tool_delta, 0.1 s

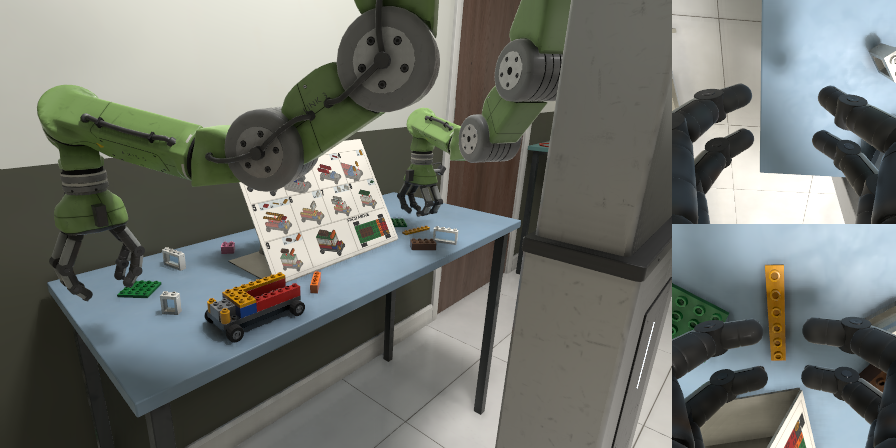R 239 358 1188, 0 100 -1, 55 -1 -84, 24, tips 18 -20 131, 18 19 130, -18 20 131, -18 -20 130. L -370 300 622, 0 100 0, 69 0 73, 45, tips 19 31 147, 18 -30 147, -18 -31 147, -18 30 147. Base. Camera 413, 0 31 95, 100 0 0

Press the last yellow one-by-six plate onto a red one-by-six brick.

R500495522501501500500t500500500i500500500m500500500r500500500 L500500500500500500501t500501500i500500500m500499500 B500500500
